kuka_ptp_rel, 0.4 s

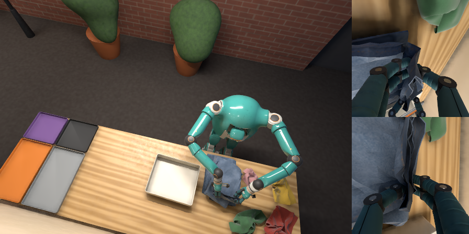R joints 81 43 -68 84 -114 60 -122, 619 -67 928, 46 26 -85, 88 0 47, 1, tips 0 -12 145, 12 6 147, -12 7 147. L joints 96 48 -97 84 -91 35 54, 621 71 925, 43 -38 -82, 88 -1 47, 0, tips 0 12 145, 12 -6 147, -12 -5 147. Torso joints 481. Base. Camera 893 -417 2483, -48 -6 -87, -22 97 5

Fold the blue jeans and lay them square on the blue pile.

R: PTP_REL {A1 1.05, A2 2.76, A3 0.71, A4 5.30, A5 -0.53, A6 2.03, A7 3.06}
R: GRIP(0.0)
L: PTP_REL {A1 2.55, A2 2.95, A3 -0.21, A4 5.62, A5 -3.20, A6 0.82, A7 4.96}
